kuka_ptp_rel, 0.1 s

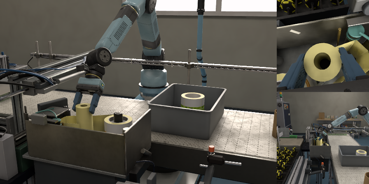R joints -12 40 -17 88 39 15 147, 1035 19 164, 66 2 -75, 2 -100 0, 62. Camera 2066 655 580, -89 -36 -28, -37 93 -1

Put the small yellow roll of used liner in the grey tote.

PTP_REL {A1 -1.31, A2 -0.92, A3 -2.12, A4 -1.02, A5 -0.89, A6 2.38, A7 1.47}
GRIP(51.8)
